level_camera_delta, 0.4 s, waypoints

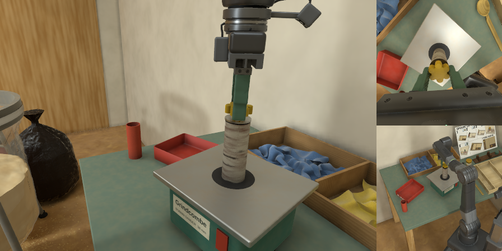R 85 118 398, -1 100 0, -12 0 -99, 41. Camera 377, 0 35 94, 100 -1 0

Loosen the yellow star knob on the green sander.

R502498499500464499461
